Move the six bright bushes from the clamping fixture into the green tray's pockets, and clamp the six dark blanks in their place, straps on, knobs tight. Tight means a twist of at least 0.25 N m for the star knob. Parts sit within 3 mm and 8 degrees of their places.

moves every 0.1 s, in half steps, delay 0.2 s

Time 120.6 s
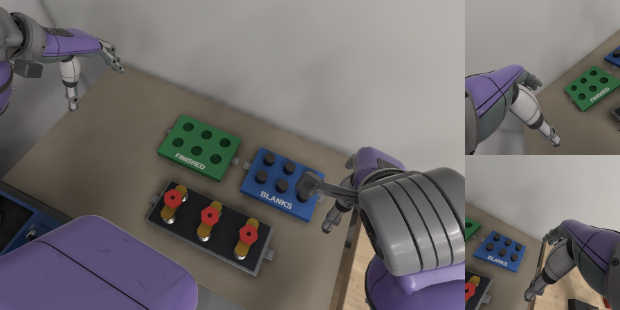C561 R549598291500600500551500586096t515488623i521606624m504606625r487607622e567601224 L442604345500600500449500414096t515512623i521394624m504394625r487393622e387615309

hold
B503499506
B509498521
B516496536
B519496542
B515496533
B507498515
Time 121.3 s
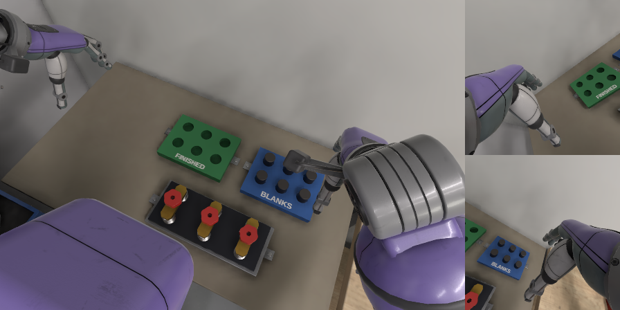C561 R545598301500600500545500589096t515488623i521606624m504606625r487607622e567601233 L434604347500600500455500411096t515512623i521394624m504394625r487393622e384615308

hold
hold
hold
hold
hold
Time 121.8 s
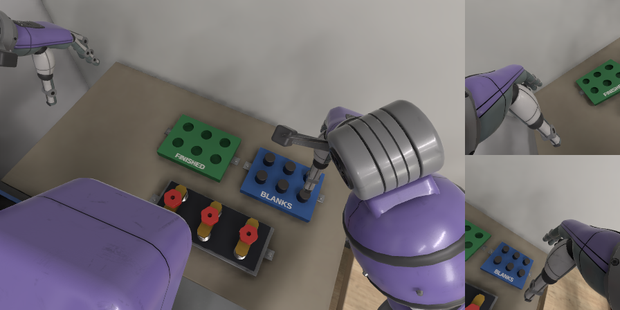C561 R542598307500600500541500591096t515488623i521606624m504606625r487607622e568601242 L430604348500600500459500409096t515512623i521394624m504394625r487393622e380615307

hold
hold
Lr500502500
Li501500500m501500500r500520501
Li502500500r501551487
Li502500500m502500500r502561457
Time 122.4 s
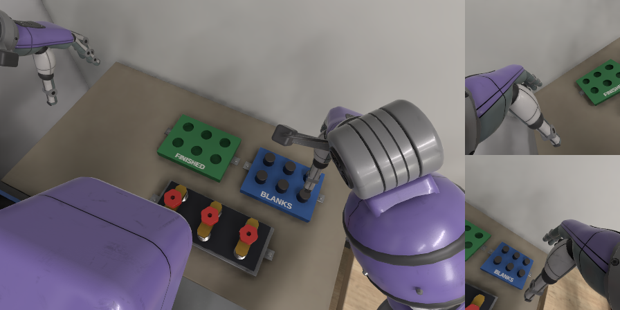C561 R543598307500600500541500591096t515488623i521606624m504606625r487607622e568601242 L430604348500600500459500409096t515512623i521394624m504394625r487394622e380615307

Lr502540448
Lr502514464
hold
Lr500500494
hold
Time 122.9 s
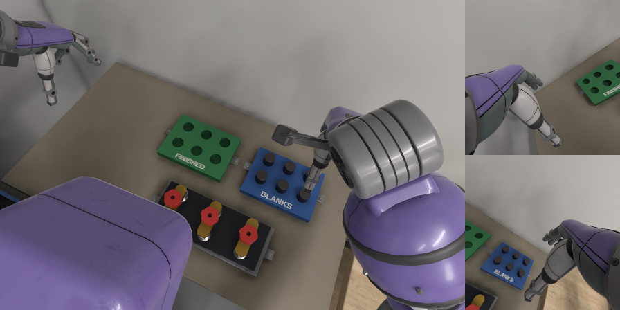C561 R543598307500600500541500591096t515488623i521606624m504606625r487607622e568601242 L430604348500600500459500409096t515512623i523394624m506394625r490460572e380615307

Rr500499500
Ri501500500m501500500r500480501
Ri502500500m502500500r501448487
Ri502500500r502438457
Rr502460447
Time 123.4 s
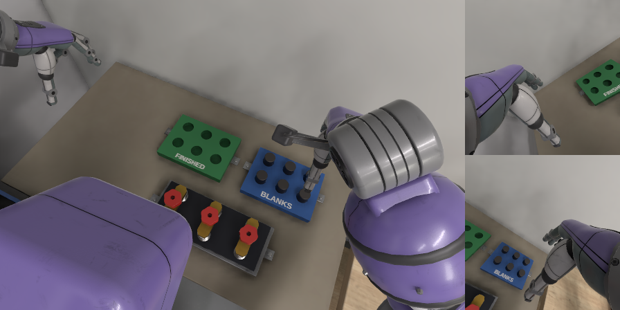C561 R543598307500600500541500591096t515488623i521606624m504606625r487601622e568601242 L430604348500600500459500409096t515512623i523394624m506394625r490460566e380615307

hold
Rr501499488
Rr500500495
Rr500500497
R498502501501500502500
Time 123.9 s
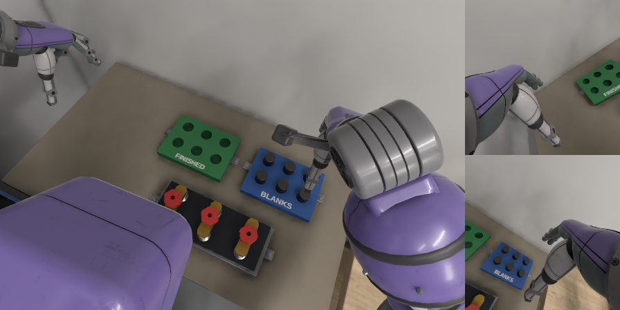C561 R543598307500600500541500591096t515488623i523606624m506606625r490540569e568601242 L430604348500600500459500409096t515512623i523394624m506394625r490460566e380615307

R495504504502500506500
R490508506504498509500
R482512509504498516500e508510493
R477514511506496521500e511512489
R468516513507496529500e513516489
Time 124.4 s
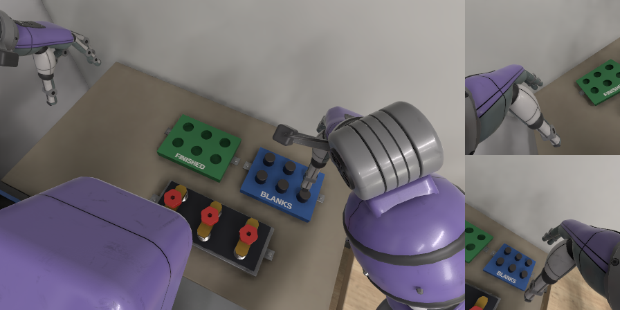C561 R541599308496600502541500591096t515488623i523606624m506606625r490540566e568602243 L430604348500600500459500409096t515512623i523394624m506394625r490460566e380615307

R462518513508498536500e515522488
R453518512506498543500e516524485
R447516508505498552500e516526485
R444512505504500559500e518528480
R440504500502502566500e520530475
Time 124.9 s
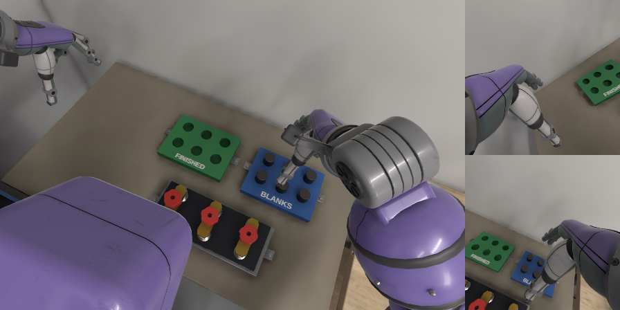C561 R531603311468595507537506593096t515488623i523606624m506606625r490540566e571606240 L430604348500600500459500409096t515512623i523394624m506394625r490460566e380615307

R438494495497504574500e520534475
R440482489491506581500e520536470
R445470487488508589500e518530469
R453454484482510595500e518530465
R467438483477512599500e516528465
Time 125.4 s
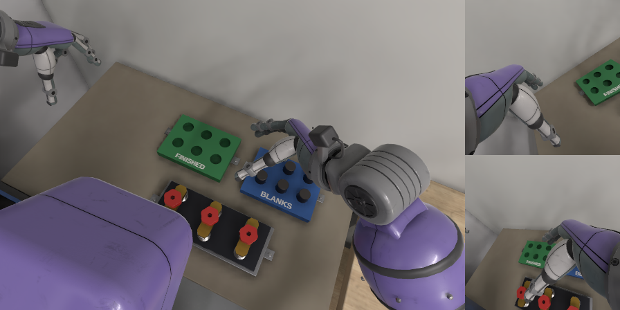C561 R513602311419558508530528591096t515488623i523606624m506606625r490540566e576614234 L430604348500600500459500409096t515512623i523394624m506394625r490460566e380615307

R485426484470514604500e516526464
R504414488466512610500e515524462
R523404489463510614500e513518463
R543404489460508615500e512516461
R559408492462506614500e510508461
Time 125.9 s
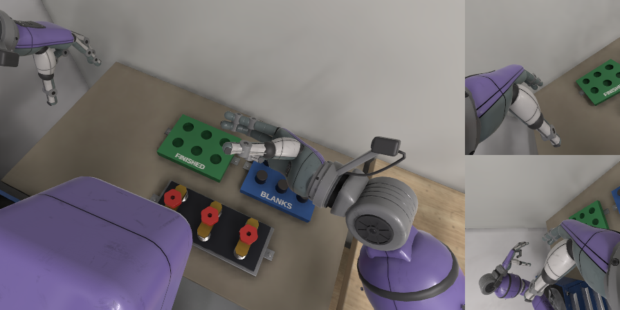C561 R505581307405474516496562578096t515488623i523606624m506606625r490540566e580621224 L430604348500600500459500409096t515512623i523394624m506394625r490460566e380615307

R574414492459502620500
R586430494459494620500
R593442495461490623500
R592462500463486622500
R587484506462482625500
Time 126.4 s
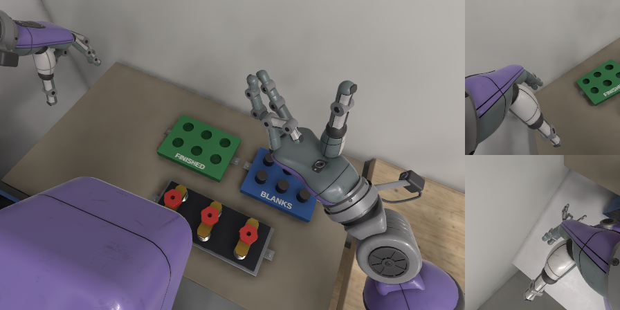C561 R525556306474413543431548555096t515488623i523606624m506606625r490540566e583623215 L430604348500600500459500409096t515512623i523394624m506394625r490460566e380615307

R577512515460480626500e501494493
R560536521457478625500e501488497
R541558527456480621500e497484510
R517576528454484613500e499486513
R498586522453488603500e498484516
